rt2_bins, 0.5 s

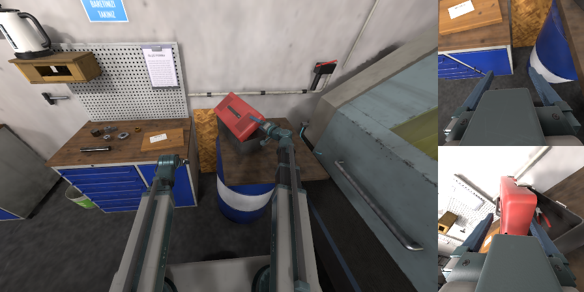R 803 -288 246, 91 36 -19, 8 -63 -78, 78. L 624 169 110, 64 0 -77, 0 -100 0, 80. Camera 45 -7 760, 73 -6 -68, -8 -100 0

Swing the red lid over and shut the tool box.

0 142 97 102 169 178 117 7 128 128 128 128 128 128 0
